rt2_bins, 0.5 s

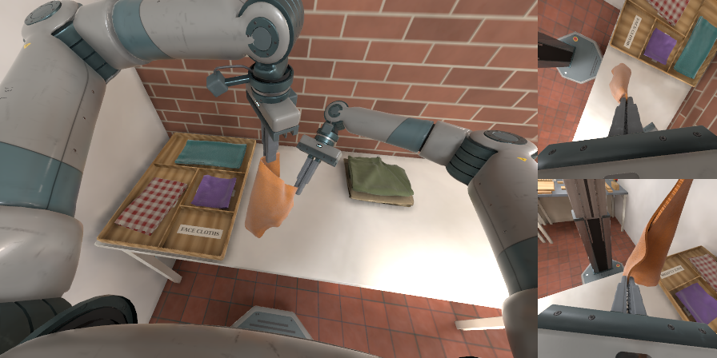R 514 -28 1075, -65 38 -66, 50 86 0, 3. L 471 55 1257, 13 3 -99, 84 53 13, 3. Base. Head 8 50. Camera 134 10 1577, 63 9 -77, 14 -99 0

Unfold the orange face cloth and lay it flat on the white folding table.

0 137 119 140 122 118 103 243 138 136 127 112 132 196 255 128 128 128 128 128
